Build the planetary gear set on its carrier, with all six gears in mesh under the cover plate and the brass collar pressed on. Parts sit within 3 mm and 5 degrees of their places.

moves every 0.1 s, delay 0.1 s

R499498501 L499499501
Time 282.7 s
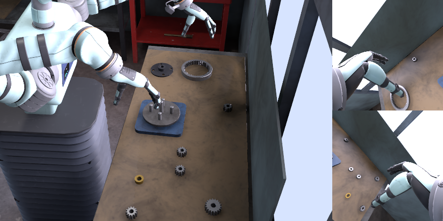C542 R484654428499600500600501496081t513490603i520589604m505589605e390615408 L529672540501600501400501504081t513510603i520411604m505410605e485653608

hold
Ri501500500
Rm501500500
Ri502500500m502500500
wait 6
Li501500500
Lm501500500
Li502500500m502500500
hold
hold
hold
hold
hold
R498499501e503504495
Re505509489
R499499500t500501500i500496501m500498500e507512486 Lt500499500i500504501m500502500
R503503498t500507501i500492501m500493500e511514484 L498497503500502500500t500493501i500510501m500507500
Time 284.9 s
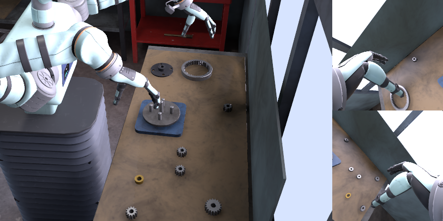C542 R484654428499600500600501496081t513490603i520589604m505589605e391619405 L529672540501600501400501504081t513510603i520411604m505411605e485653608

R508509497t500509501m500488500e516516483 L497496507500505500500t500488501i500514501m500512500
R514517496500499500500t500508501i500495500m500495500e520515484 L495500513500508499500t500485501i500512500m500512500
R520524493t500506500i500496500m500495500e523515485 L494507518500511499500t500487500i500510500m500512500
R525531492499499499500t500507501e528520483 L493514521500514500500t500495500i500504500m500505500
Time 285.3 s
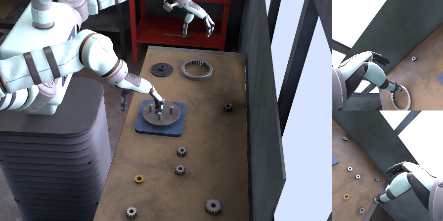C542 R489660426499600501600501497069t513499605i520580605m505580605e399625398 L528672543502600501401502513060t513497605i520426606m505423605e482657614

R529536491499498499500t500501500i500499500m500499500e536536477 L492518523500516501500t500496500i500503500m500505500
R530538490t500504500i500498500m500498500e544563470 L492520524500517501500t500497500i500501500m500501500
R530539488500499499500t500512500i500494501m500494500e544574475 L492521523500517500500t500490500i500504500m500504500
R530539489500499499500t500499500i500499500m500499500 L493522522500517500500t499500500i500500499m500501500
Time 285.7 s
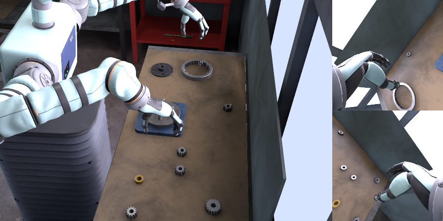C542 R502676421499600500600501499061t513504605i520577605m505578605e416648387 L525681554502600501407501537050t513491605i520430606m505428605e475669626

R529540490i500501500 L493523522500517501500t500501500i500500499m500502500
R529539491499499499500 L493523522500517501500i500499500
R530539490499498499500 L493524520500517500500
R530540488 L493525519500517500500
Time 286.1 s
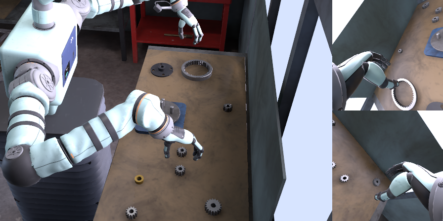C542 R516695416499600501600501501062t513502605i520577606m505577605e428668386 L523692563501600500420501560048t513490605i520431605m505430605e466680633

R530540488499499499500 L494525517500517500500
R529540489499498499500 L495523513501514500500
R526541491 L496519510501511500500e492517499
R521536492499499499500 L498515507500508500500
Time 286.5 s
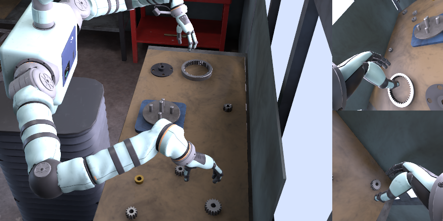C542 R529713411499600501600501503063t513502605i520577606m505577605e437682391 L521703570502600500436501577048t513491605i520431605m505431605e460689636

R516529493 L498513504
R510521496 L498508502
R505513498
R502507499
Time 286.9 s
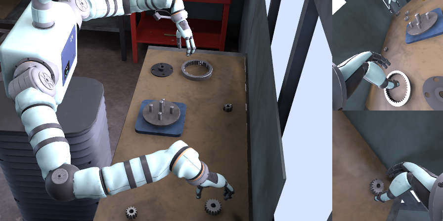C542 R536725409499600500600501504063t513502605i520577606m505577605e440688394 L520708571502600499440501580048t513491605i520431605m505431605e458691636

R500503500
R500500500
R500499500500499500500
hold
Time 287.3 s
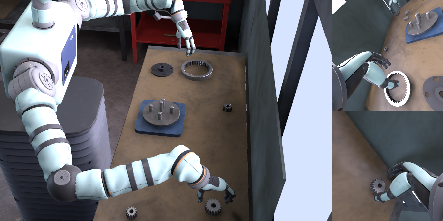C542 R536727408499600500600501504063t513502605i520577606m505577605e441689395 L520708571502600500440501580048t513491605i520431605m505431605e458691636

hold
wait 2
R498498501 L499498500
R497497501 L499497500
hold
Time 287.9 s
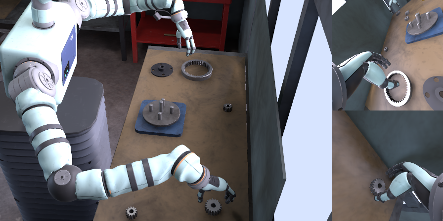C542 R536727409499600500600501505063t513502605i520577606m505577605e440689395 L520708571502600500440501580048t513491605i520431605m505431605e458691636

R499497500 L498498501
hold
hold
R500505499500501500500
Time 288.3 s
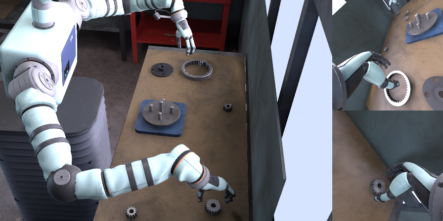C542 R536727408499600500600501505063t513502605i520577606m505577605e440689395 L520707571502600500440501580048t513491605i520431605m505431605e458691636

R500512498500502500500
R500514499
R500512500
R500508501
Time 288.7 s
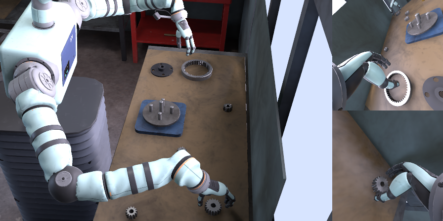C542 R537733408499600500600501503063t513502605i520577606m505577605e441692396 L520707571502600500440501580048t513491605i520431605m505431605e458691636

R499505501
R499502501
hold
hold
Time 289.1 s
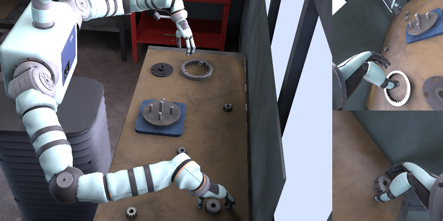C542 R537735408499600500600501503063t513502605i520577606m505577605e441693396 L520707571502600500440501580048t513491605i520431605m505431605e458691636

Rt500501500i500499500m500497500
Rt500503500i500497500m500495500
Rm500495500
Rt500503500i500496500m500495500
Rt500503500i500497500m500495500
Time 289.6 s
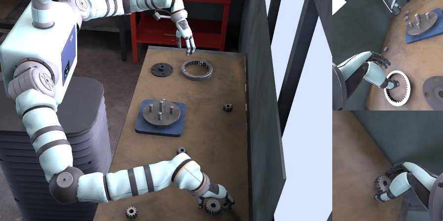C542 R537735408499600500600501503056t513504605i520574606m505572605e441693396 L520707571502600500440501580048t513491605i520431605m505431605e458691636

Rt500503500i500496500m500495500
Rt500503500i500496500m500495500
Rt500503500i500496500m500495500
Rt500503500i500496500m500495500
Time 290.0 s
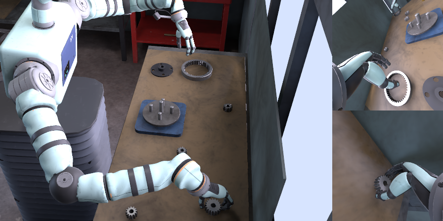C542 R537735408499600500600501503047t513508605i520569606m505566605e441693396 L520707571502600500440501580048t513491605i520431605m505431605e458691636

Rt500503500i500495500m500501500
Rt500499500i500495500m500501500
Ri500495500
Rt500503499i500498499m500497499
Rt500511499i500496499m500494499
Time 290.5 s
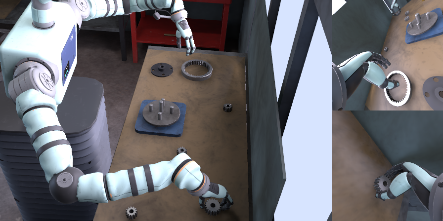C542 R537735408499600500600501503046t513507605i520564606m505567606e441693396 L520707571502600500440501580048t513491605i520431605m505431605e458691636

Rt501517498i499494499m500491498
R499497500t501517498i499493499
R498491503t501518498i499491499m500490498
R496484507500498500500
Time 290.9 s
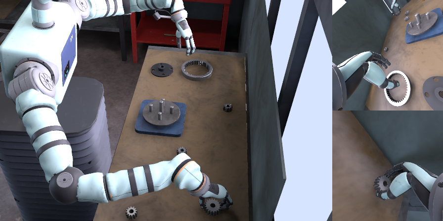C542 R537734408499600500600501503041t513511604i520564605m505565605e441692396 L520707571502600500440501580048t513491605i520431605m505431605e458691636

R492480516500496500500
R488478526500495500500
R484478535500494500500
R482479541500493500500e499497498
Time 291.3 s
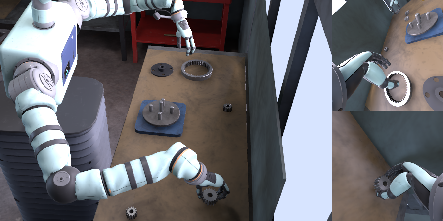C542 R533727417499600500600501509040t513511605i520563605m505564605e439688394 L520707571502600500440501580048t513491605i520431605m505431605e458691636

R481481544501492500500
R481482545501492500500
R481483545500492500500
R480485545500492501500
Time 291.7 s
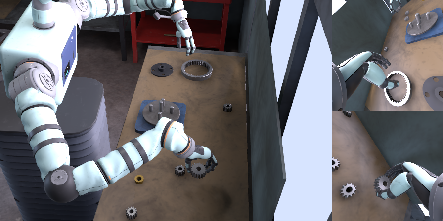C542 R525719436500600499598500521040t513511605i521563605m505564605e440687394 L520707571502600500440501580048t513491605i520431605m505431605e458691636

R480485546501492501500
R480486546501492500500
R480487546501492500500
R479487547500492501500
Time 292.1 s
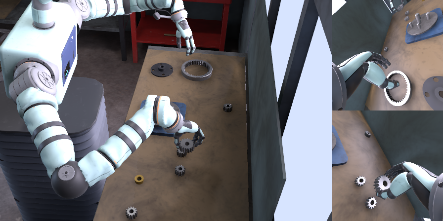C542 R517714456500600499595500532039t513511605i521563605m505563605e446686396 L520707571502600500440501580048t513491605i520431605m505431605e458691636

R479488547500492501500e524503517
R480489548501492500500
R480490547501492500500
R479491547500492500500
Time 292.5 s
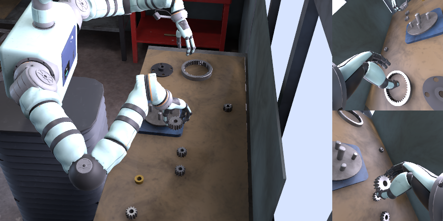C542 R509710477500600499590501543039t513511605i521563605m504563605e457686404 L520707571502600500440501580048t513491605i520431605m505431605e458691636

R479494547500492500500
R481496545501493500500
R484498538501494500500
R487500529500495500500e515507523
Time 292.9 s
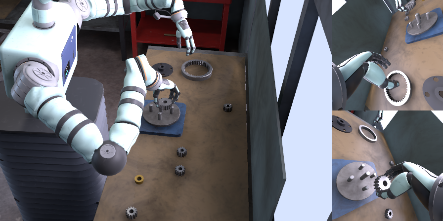C542 R501709497500600499585501553039t513511605i521563605m504563605e468686416 L520708571502600500440501580048t513491605i520431605m505431605e458691636

R492502518
R495503509501499500500
R497502504
R498501501
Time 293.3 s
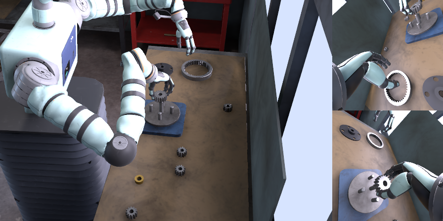C542 R498710505500600499583501556039t513511605i521563605m504563605e471688421 L520708571502600500440501580048t513491605i520431605m505431605e458691636

hold
R499499499
hold
hold
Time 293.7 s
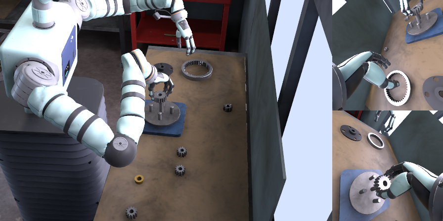C542 R498711505500600500583500556039t513511605i521563605m504563605e470689421 L520708571502600500440501580048t513491605i520431605m505431605e458691636

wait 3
R499498499
hold
Ri497491498
R498498499
hold
R499499499
R501500499
